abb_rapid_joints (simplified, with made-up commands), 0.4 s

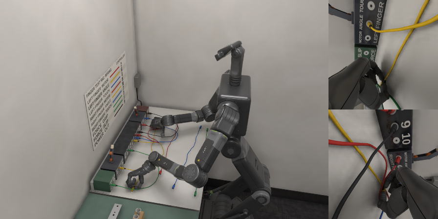R joints 20 11 -36 86 -32 -83 25, 492 -229 2, -1 -64 -77, 100 -5 3, 1, tips 17 38 105, 18 63 107, 6 44 74, -10 40 65, -21 39 59. L joints 27 46 -54 93 -5 -70 37, 484 386 2, 6 64 -77, -100 7 -2, 0, tips 17 -35 106, 19 -58 108, 7 -43 67, -10 -40 59, -21 -40 54. Torso joints 365. Base. Camera 14 1551 1296, 20 -83 -53, -97 -23 -1
T_ROB_R: MoveAbsJ [19.9,11.3,-36.0,86.0,-31.7,-83.1,24.7], v10, fine, tool0;
T_ROB_R: g_MoveTo 0.5;
T_ROB_R: Set_thumb [17.2,37.9,105.1];
T_ROB_R: Set_index [17.9,63.0,106.7];
T_ROB_R: Set_middle [5.9,43.9,73.9];
T_ROB_R: Set_ring [-9.8,40.1,65.4];
T_ROB_R: Set_little [-21.2,39.3,58.9];
T_ROB_L: MoveAbsJ [27.2,46.1,-54.0,93.3,-5.2,-69.8,37.4], v10, fine, tool0;
T_ROB_L: g_MoveTo 0.2;
T_ROB_L: Set_thumb [17.1,-35.2,106.4];
T_ROB_L: Set_index [18.7,-57.5,108.2];
T_ROB_L: Set_middle [6.7,-43.4,66.8];
T_ROB_L: Set_ring [-9.8,-40.0,59.0];
T_ROB_L: Set_little [-21.3,-40.1,53.7];
Set_torso [364.7];
Set_base [0.0,0.0,0.0];

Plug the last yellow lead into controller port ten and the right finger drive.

T_ROB_R: MoveAbsJ [19.8,11.3,-36.1,85.7,-31.6,-83.1,24.6], v10, fine, tool0;
T_ROB_R: g_MoveTo 0.2;
T_ROB_R: Set_thumb [20.1,54.3,94.0];
T_ROB_R: Set_index [21.6,44.0,96.5];
T_ROB_R: Set_middle [6.0,43.9,68.9];
T_ROB_R: Set_ring [-9.7,40.0,60.4];
T_ROB_R: Set_little [-21.0,39.4,55.0];
T_ROB_L: MoveAbsJ [27.1,46.0,-54.1,93.1,-5.2,-69.7,37.4], v10, fine, tool0;
T_ROB_L: g_MoveTo 0.0;
T_ROB_L: Set_thumb [20.1,-56.1,93.1];
T_ROB_L: Set_index [22.6,-38.3,94.4];
T_ROB_L: Set_middle [6.7,-44.4,62.7];
T_ROB_L: Set_ring [-9.8,-41.8,56.2];
T_ROB_L: Set_little [-21.4,-41.3,51.4];
Set_base [0.1,0.0,0.0];
